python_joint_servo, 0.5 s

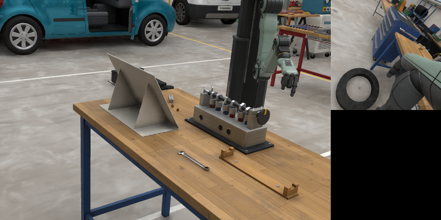R joints 5 -2 142 3 -103 -3, 475 -2 968, 0 0 -100, 100 0 0, 63, tips 19 1 149, 19 112 150, 8 53 90, -13 48 79. Torso joints 656. Base. Camera 2344 -948 1549, -93 15 -35, 13 99 7
arm.servo_j([0.083, -0.039, 2.476, 0.055, -1.793, -0.052])
arm.gripper.move(0.063)
arm.move_thumb(0.019, 0.001, 0.149)
arm.move_index(0.019, 0.112, 0.150)
arm.move_middle(0.008, 0.053, 0.090)
arm.move_ring(-0.013, 0.048, 0.079)
torso.move(0.656)
base.move(0.000, 0.000, 0.000)

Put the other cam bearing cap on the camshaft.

arm.servo_j([0.082, -0.041, 2.477, 0.054, -1.791, -0.052])
arm.move_index(0.019, 0.113, 0.150)
base.move(0.068, -0.006, -0.179)
